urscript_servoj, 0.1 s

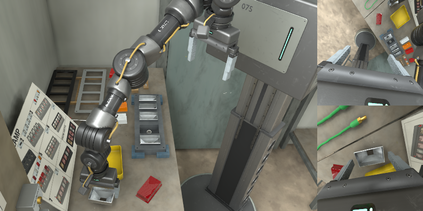R joints 65 3 -103 27 -61 1 80, 605 -185 63, 0 0 -100, 60 -80 0, 100. L joints 137 -4 -97 118 -55 36 -139, 314 -40 541, 0 0 -100, 0 -100 0, 110. Torso joints 944. Base. Camera 890 315 967, -55 -51 -66, -71 70 6
servoj([1.1286, 0.0473, -1.7991, 0.4649, -1.0694, 0.0124, 1.3944]) # right
rq_move(23) # right
servoj([2.3991, -0.0755, -1.6947, 2.0617, -0.9568, 0.6227, -2.4262]) # left
rq_move(0) # left
set_torso([0.944])
set_base([0.000, 0.000, 0.0000])

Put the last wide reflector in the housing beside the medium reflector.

servoj([1.1039, -0.0269, -1.9080, 0.3122, -1.0241, 0.1334, 1.3798]) # right
servoj([2.3989, -0.0773, -1.6943, 2.0614, -0.9566, 0.6219, -2.4247]) # left
set_base([0.000, 0.000, 0.0003])
